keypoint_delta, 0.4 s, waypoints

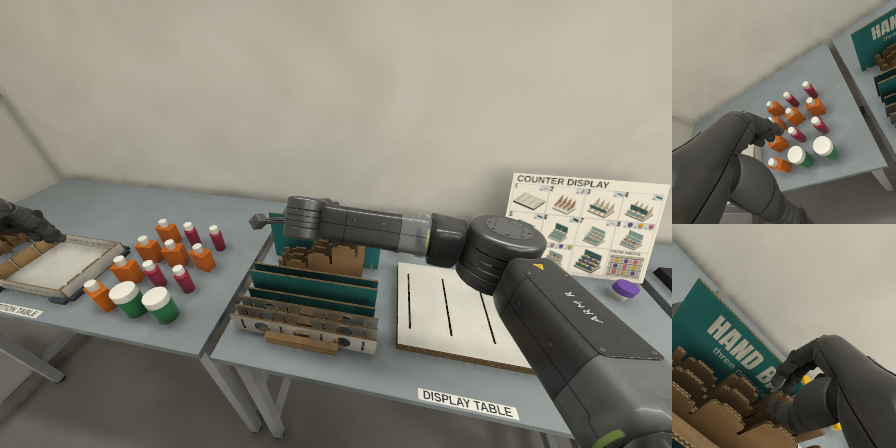R -35 430 509, 15 95 27, 3 -27 96, 13, tips 15 33 125, 24 61 125, 6 61 125, -10 40 66, -22 40 59. L -448 276 254, 0 100 0, 6 0 -100, 96, tips 15 12 123, 21 -106 124, 4 -106 125, -13 -107 122, -28 -104 102. Base. Head -3 39. Camera 1490, 0 62 78, 100 0 0

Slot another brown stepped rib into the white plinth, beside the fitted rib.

R479572492503498508514491514t500500500i500499500r500500500l500500500 L500500500501499500501499500 B500500500
